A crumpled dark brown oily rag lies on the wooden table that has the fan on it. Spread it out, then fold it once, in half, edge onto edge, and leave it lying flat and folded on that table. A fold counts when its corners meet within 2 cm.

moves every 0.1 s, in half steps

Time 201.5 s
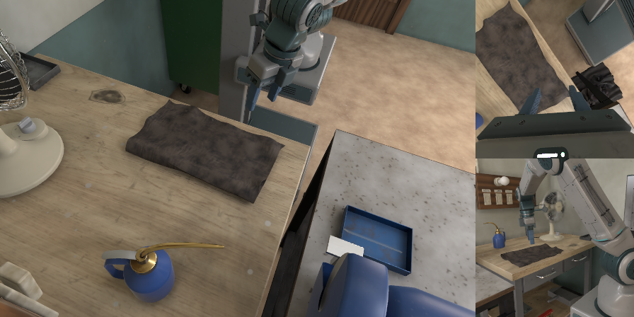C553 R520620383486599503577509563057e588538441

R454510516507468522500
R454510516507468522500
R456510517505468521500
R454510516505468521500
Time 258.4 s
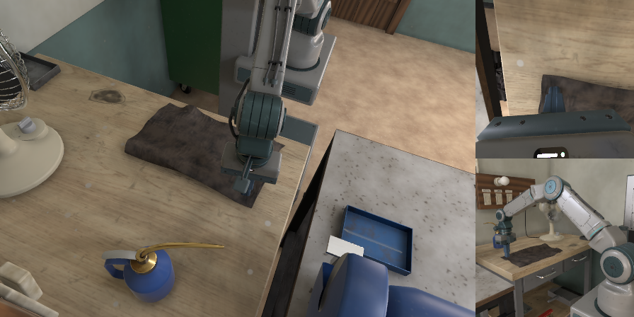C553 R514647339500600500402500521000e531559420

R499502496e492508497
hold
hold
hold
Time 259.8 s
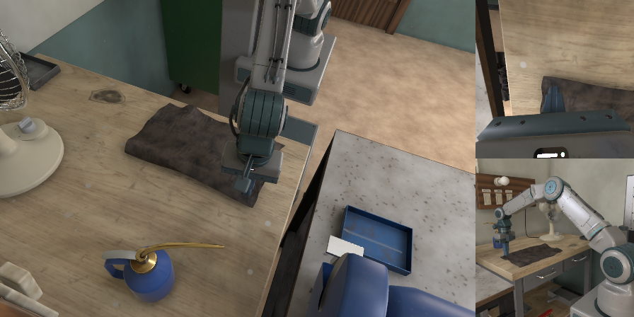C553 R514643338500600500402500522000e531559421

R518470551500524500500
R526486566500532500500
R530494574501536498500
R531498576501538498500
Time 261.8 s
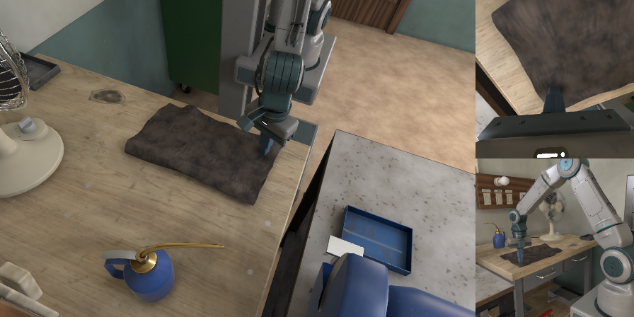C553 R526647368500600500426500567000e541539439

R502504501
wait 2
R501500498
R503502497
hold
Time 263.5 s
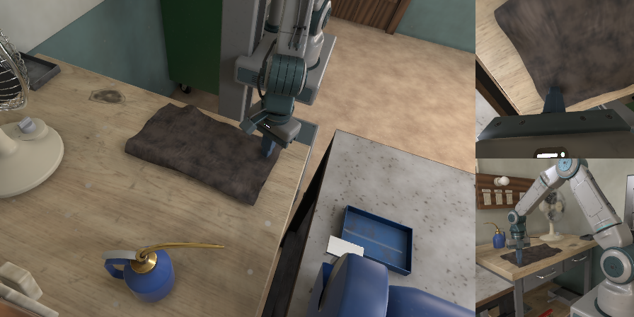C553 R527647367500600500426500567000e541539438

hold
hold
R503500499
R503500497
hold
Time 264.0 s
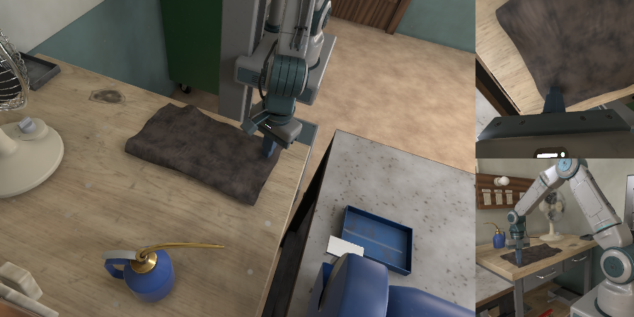C553 R528647367500600500426500567000e541539438

hold
hold
R503500499
R505500498
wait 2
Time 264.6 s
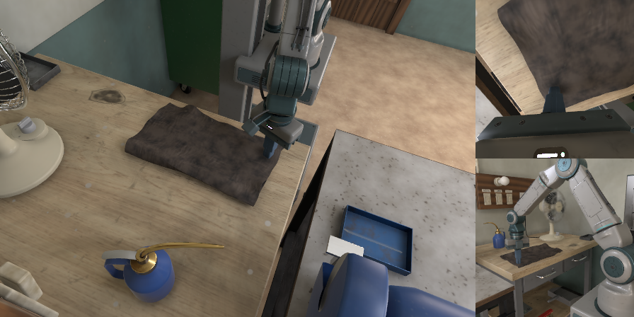C553 R528647366500600500426500567000e542539438

hold
R500496500
R503490499
R503486499
R502484501
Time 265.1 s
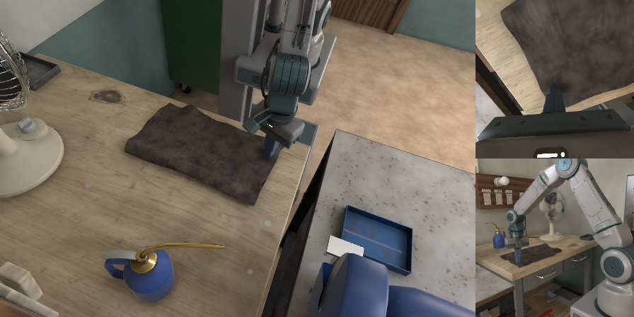C553 R529646366500600500426500567000e542539438

R500482500
R500480500
R500488500
hold
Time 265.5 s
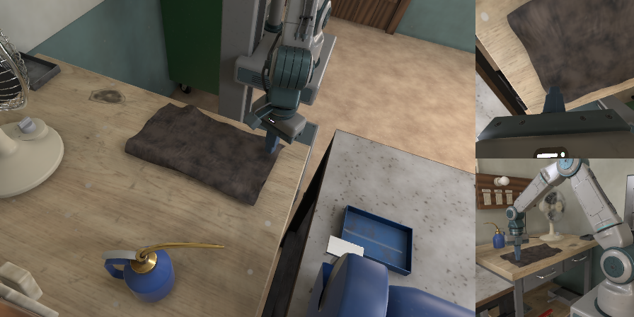C553 R529642366500600500426500567000e543538440

hold
R501474503500500500514
R502446507500500500533
R506422515
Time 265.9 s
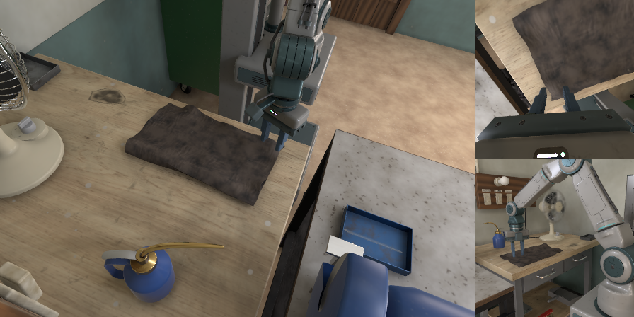C553 R529635367500600500426500567033e544536442

R508418526500496500515
R517418544500492500500
R522426560500488500513
R526432570500488500500
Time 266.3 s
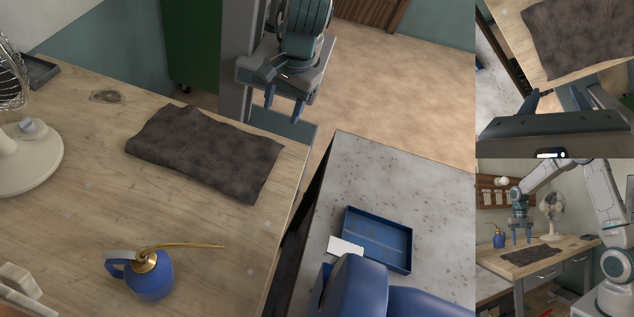C553 R532619377500600499422500562061e550529455

R526434572502486501513
R526434572502486501500
R523438567502488501506
R519452555500492500500
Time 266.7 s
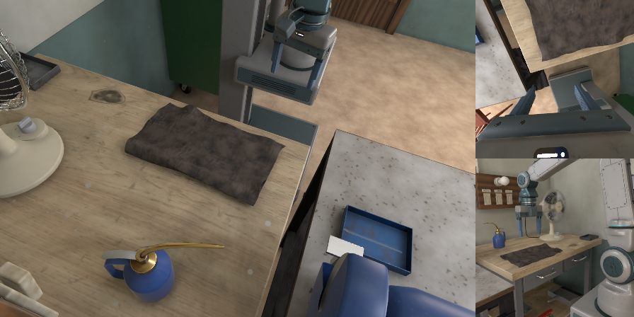C553 R538606391500600500417500555080e559524471

R514466539500494500500
R508484520
R502494507
R500500500
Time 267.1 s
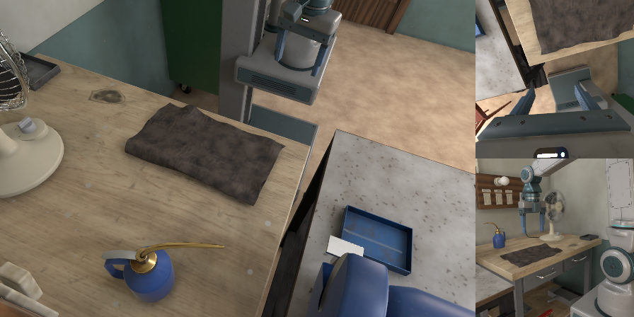C553 R539603395500600500416500554080e563523477

hold
hold
hold
hold
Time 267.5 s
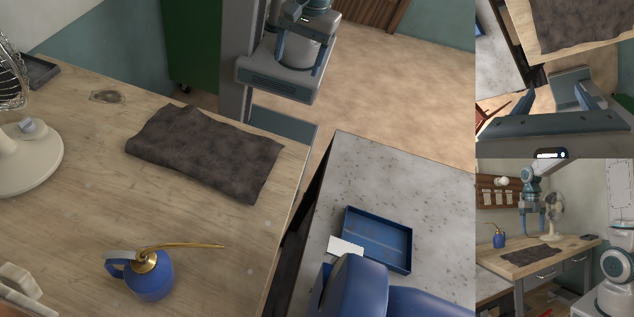C553 R539603395500600500416500554080e562523477

hold
hold
hold
hold
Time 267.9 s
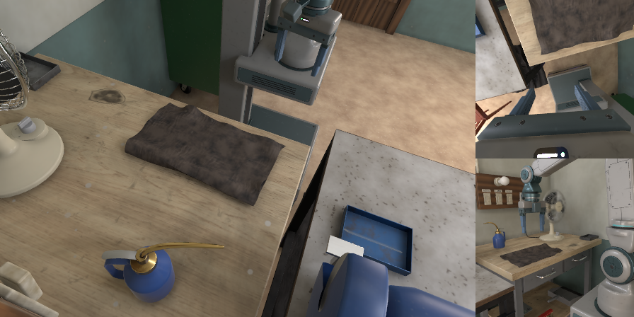C553 R539603395500600500416500554080e562523477

done
